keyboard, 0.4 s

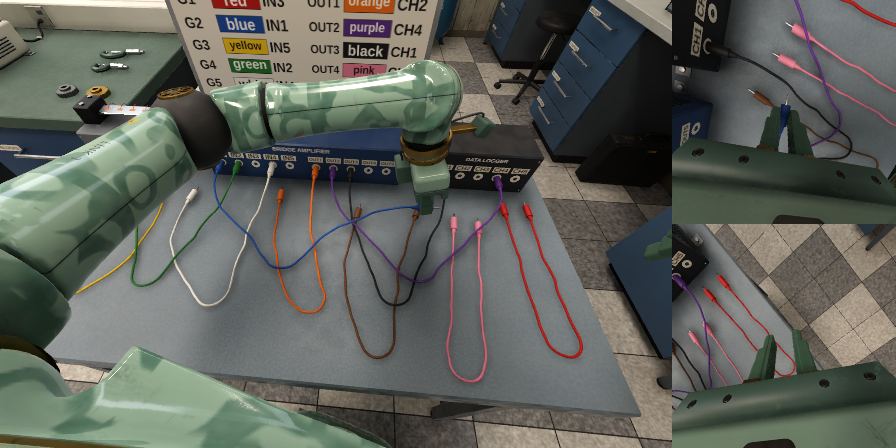R 428 319 185, 18 94 29, 85 0 -53, 23. L 160 394 339, 23 97 0, 0 0 -100, 12. Base. Head 19 53. Camera 473, 0 80 60, 100 0 0

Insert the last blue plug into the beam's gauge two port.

L> a8 r34 w1 x12
